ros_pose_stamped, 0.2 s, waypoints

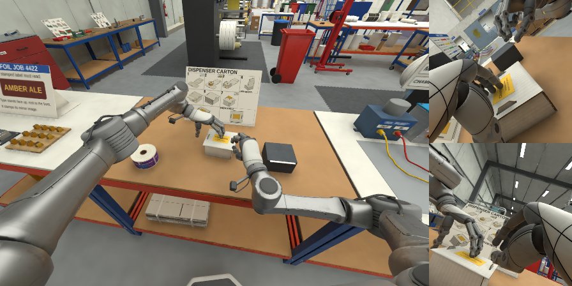R 577 -132 984, 79 21 -58, 60 -11 79, 8, tips 17 41 134, 25 65 135, 7 65 135, -11 47 61. L 712 -49 921, -10 -33 -94, 32 88 -35, 104, tips 6 31 123, 25 -101 135, 6 -102 135, -11 -102 132. Base. Camera 137 -8 1428, 72 -7 -69, -9 -100 0
right_pose: {position: {x: 0.5770, y: -0.1316, z: 0.9842}, orientation: {x: 0.630, y: 0.625, z: 0.399, w: 0.231}}
right_gripper: {position: 0.0082}
right_thumb: {thumb_x: 0.0170, thumb_y: 0.0409, thumb_z: 0.1336}
right_index: {index_x: 0.0250, index_y: 0.0651, index_z: 0.1350}
right_middle: {middle_x: 0.0066, middle_y: 0.0654, middle_z: 0.1354}
right_ring: {ring_x: -0.0107, ring_y: 0.0466, ring_z: 0.0607}
left_pose: {position: {x: 0.7120, y: -0.0487, z: 0.9214}, orientation: {x: -0.167, y: -0.970, z: 0.176, w: 0.023}}
left_gripper: {position: 0.1037}
left_thumb: {thumb_x: 0.0062, thumb_y: 0.0313, thumb_z: 0.1231}
left_index: {index_x: 0.0251, index_y: -0.1008, index_z: 0.1353}
left_middle: {middle_x: 0.0063, middle_y: -0.1017, middle_z: 0.1346}
left_ring: {ring_x: -0.0109, ring_y: -0.1023, ring_z: 0.1318}
base: {forward: 0.0000, left: 0.0000, turn_left: 0.000}

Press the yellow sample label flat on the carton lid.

right_pose: {position: {x: 0.5777, y: -0.1320, z: 0.9837}, orientation: {x: 0.630, y: 0.625, z: 0.399, w: 0.230}}
right_gripper: {position: 0.0084}
right_thumb: {thumb_x: 0.0180, thumb_y: 0.0409, thumb_z: 0.1337}
right_middle: {middle_x: 0.0066, middle_y: 0.0659, middle_z: 0.1362}
right_ring: {ring_x: -0.0107, ring_y: 0.0463, ring_z: 0.0612}
left_pose: {position: {x: 0.7116, y: -0.0491, z: 0.9162}, orientation: {x: -0.167, y: -0.971, z: 0.169, w: 0.024}}
left_thumb: {thumb_x: 0.0061, thumb_y: 0.0321, thumb_z: 0.1227}
left_index: {index_x: 0.0241, index_y: -0.0997, index_z: 0.1354}
left_middle: {middle_x: 0.0074, middle_y: -0.0965, middle_z: 0.1378}
left_ring: {ring_x: -0.0109, ring_y: -0.1025, ring_z: 0.1318}
